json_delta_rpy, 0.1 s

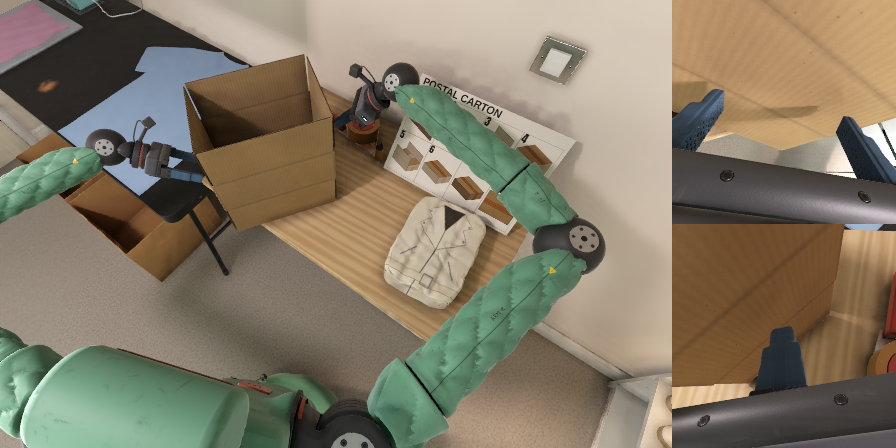R 833 -153 997, 6 71 -70, 99 -12 -4, 0. L 668 211 968, 14 -87 -48, -83 -37 42, 107. Camera 118 -226 1703, 48 6 -87, 9 -100 -2

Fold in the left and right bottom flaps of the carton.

{"right": {"position": {"x": -1.6, "y": -3.5, "z": 19.1}, "rotation": {"roll": -2.6, "pitch": 1.5, "yaw": -6.3}, "grip": 0.14}, "left": {"position": {"x": -1.8, "y": 1.1, "z": 10.4}, "rotation": {"roll": 1.6, "pitch": -1.2, "yaw": 0.0}, "grip": 0.94}}
